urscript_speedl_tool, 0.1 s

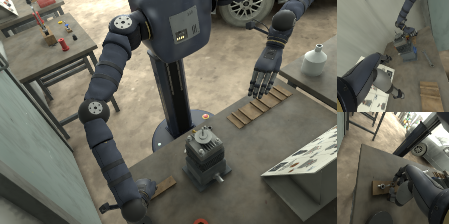R -231 888 386, 0 100 6, -3 -6 100, 11, tips 17 28 106, 17 66 108, 7 44 74, -10 41 66, -21 40 59. L 215 647 667, -14 98 -13, 50 18 85, 96, tips 15 14 122, 21 -109 123, 4 -109 124, -13 -109 121, -28 -107 100. Base. Camera 894, -12 74 66, 99 16 0

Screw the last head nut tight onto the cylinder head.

speedl(in_tool([-0.003, -0.001, 0.005, 0.00, 0.00, 0.00]), a=5) # right
rq_move(222) # right
set_thumb([0.000, 0.000, 0.000]) # right
set_index([0.000, 0.000, 0.000]) # right
set_middle([0.000, 0.000, 0.000]) # right
set_ring([0.000, 0.000, 0.000]) # right
set_little([0.000, 0.000, 0.000]) # right
speedl(in_tool([0.000, 0.000, 0.000, 0.00, 0.00, 0.00]), a=5) # left
rq_move(0) # left
set_thumb([0.000, 0.000, 0.000]) # left
set_index([0.000, 0.000, 0.000]) # left
set_middle([0.000, 0.000, 0.000]) # left
set_ring([0.000, 0.000, 0.000]) # left
set_little([0.000, 0.000, 0.000]) # left
set_base([0.000, 0.000, 0.00])
